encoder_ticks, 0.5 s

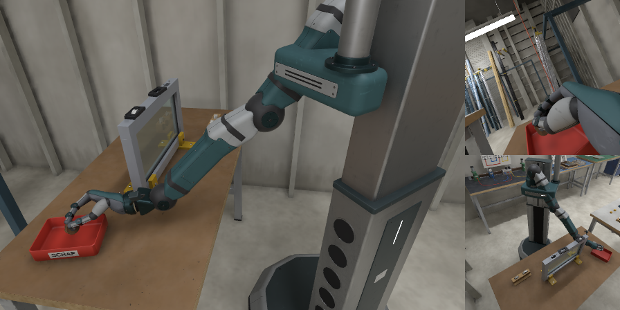R joints -70 133 2 -42 68, 278 701 804, -25 93 -27, 91 33 26, 0, tips 16 39 124, 21 51 124, 4 58 125. Torso joints 818. Base. Camera -412 619 1343, 74 -42 -53, -51 -86 -2
1253,3560,2073,1575,2822,0,16,39,124,21,51,124,4,58,125,818,0,0,2048

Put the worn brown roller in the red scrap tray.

1253,3569,2053,1585,2822,0,13,46,122,21,48,123,4,53,123,793,0,0,2048
